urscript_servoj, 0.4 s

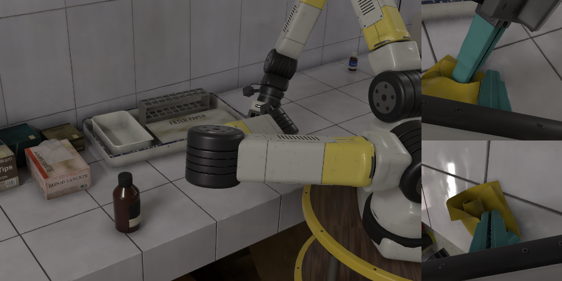R joints 52 31 20 133 38 26 -50, 437 -230 23, 21 52 -83, -30 -77 -56, 3. L joints 21 80 66 135 47 -41 -126, 397 -238 19, 12 -70 -71, -99 -17 -1, 0. Camera 313 1186 841, 14 -87 -48, -98 -17 2
servoj([0.9160, 0.5358, 0.3505, 2.3223, 0.6670, 0.4478, -0.8735]) # right
rq_move(248) # right
servoj([0.3633, 1.4041, 1.1459, 2.3545, 0.8122, -0.7079, -2.2058]) # left
rq_move(255) # left

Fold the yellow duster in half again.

servoj([0.9137, 0.5416, 0.3505, 2.3221, 0.6663, 0.4399, -0.8755]) # right
rq_move(241) # right
servoj([0.3617, 1.4050, 1.1432, 2.3525, 0.8134, -0.7084, -2.2064]) # left
rq_move(254) # left
